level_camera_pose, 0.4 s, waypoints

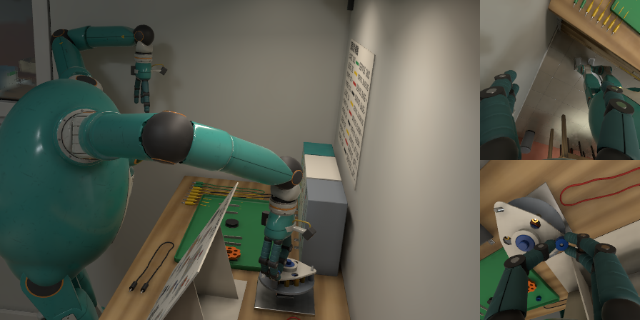R 122 591 1022, 0 100 0, -53 0 -85, 12, tips 0 -15 145, 12 15 147, -12 14 146. L -315 393 1760, 0 100 0, 34 0 -94, 126, tips 0 75 145, 12 -74 147, -12 -74 147. Base. Camera 691, 2 31 95, 100 -7 0
R531648506500600500447500415012t500500500i500500500m500500500 L421598690500600500534500406126t500500500i500500500m500500500 B500500500

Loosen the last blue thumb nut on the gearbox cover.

R530648505500600500533500406000t500511496i500492497m500493498
